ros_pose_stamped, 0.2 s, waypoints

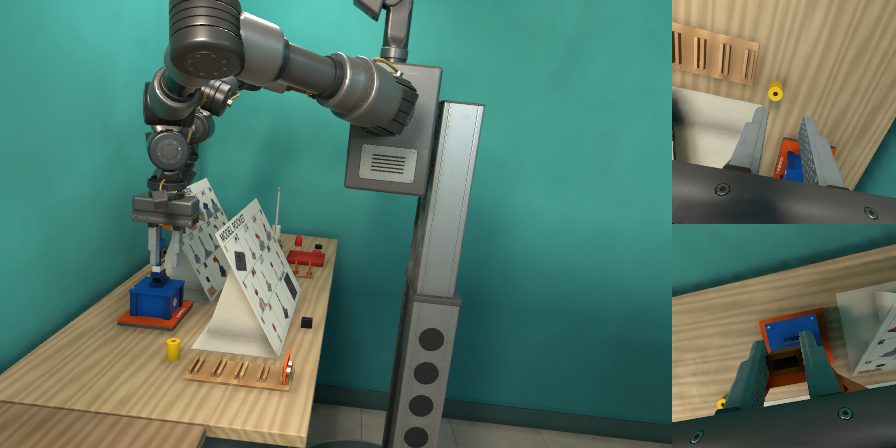R 562 112 278, 42 0 -91, 1 -100 0, 29. L 453 344 229, 0 0 -100, 100 0 0, 28. Base. Camera 120 1257 546, 2 -97 -23, -99 -4 10
right_pose: {position: {x: 0.5620, y: 0.1116, z: 0.2776}, orientation: {x: -0.977, y: -0.004, z: -0.215, w: 0.001}}
right_gripper: {position: 0.0289}
left_pose: {position: {x: 0.4529, y: 0.3440, z: 0.2295}, orientation: {x: 0.708, y: 0.706, z: 0.000, w: 0.002}}
left_gripper: {position: 0.0284}
base: {forward: 0.0000, left: 0.0000, turn_left: 0.000}

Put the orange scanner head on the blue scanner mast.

right_pose: {position: {x: 0.5620, y: 0.1116, z: 0.2716}, orientation: {x: -0.976, y: -0.004, z: -0.216, w: 0.002}}
right_gripper: {position: 0.0011}
left_pose: {position: {x: 0.4538, y: 0.3441, z: 0.2300}, orientation: {x: 0.708, y: 0.707, z: -0.006, w: 0.004}}
